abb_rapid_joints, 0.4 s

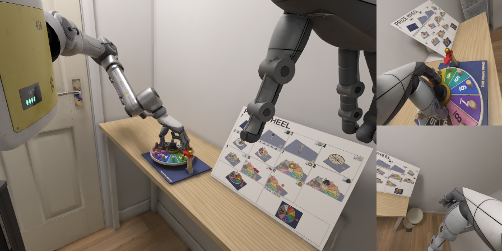R joints 45 83 -12 118 -102 91 -138, 514 -333 438, 0 0 -100, 100 0 0, 104, tips 9 -10 133, 25 112 135, 7 113 135, -11 113 131. L joints 19 81 -68 127 6 -36 72, 454 337 60, 0 0 -100, -95 33 0, 66, tips 12 -10 134, 25 -92 135, 6 -91 135, -11 -43 71. Torso joints 824. Base. Camera 359 -525 519, 17 91 -38, 99 -16 5
T_ROB_R: MoveAbsJ [45.5,82.9,-12.1,118.0,-101.5,90.5,-138.0], vmax, fine, tool0;
T_ROB_R: g_MoveTo 103.7;
T_ROB_R: Set_thumb [8.8,-10.0,133.1];
T_ROB_R: Set_index [24.9,112.2,134.9];
T_ROB_R: Set_middle [6.5,112.7,135.3];
T_ROB_R: Set_ring [-11.4,113.1,131.3];
T_ROB_L: MoveAbsJ [18.6,81.4,-68.0,126.9,6.0,-36.2,72.1], vmax, fine, tool0;
T_ROB_L: g_MoveTo 65.9;
T_ROB_L: Set_thumb [11.9,-9.7,134.1];
T_ROB_L: Set_index [25.5,-92.2,135.3];
T_ROB_L: Set_middle [6.4,-91.3,135.3];
T_ROB_L: Set_ring [-10.7,-43.2,71.3];
Set_torso [824.0];
Set_base [0.0,0.0,0.0];

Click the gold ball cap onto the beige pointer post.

T_ROB_R: MoveAbsJ [45.5,83.0,-12.0,118.0,-101.4,90.6,-138.0], vmax, fine, tool0;
T_ROB_L: MoveAbsJ [22.2,86.0,-69.3,131.5,9.2,-37.0,72.8], vmax, fine, tool0;
T_ROB_L: g_MoveTo 65.3;
T_ROB_L: Set_thumb [12.1,-10.5,134.1];
T_ROB_L: Set_index [25.5,-91.2,135.3];
T_ROB_L: Set_middle [7.2,-92.2,135.8];
T_ROB_L: Set_ring [-10.6,-43.2,71.4];
